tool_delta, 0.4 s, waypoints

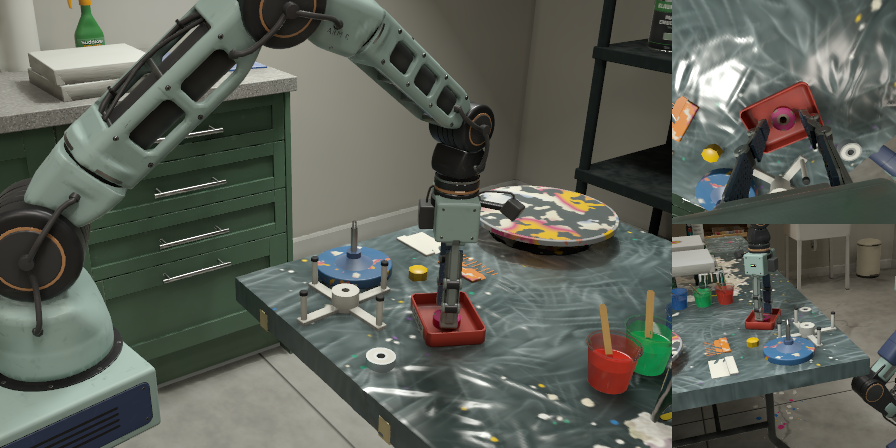R 172 551 954, 0 100 0, -5 0 -100, 55. Camera 592, 0 40 91, 100 -1 0

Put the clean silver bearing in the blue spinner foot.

R458543467500500512505
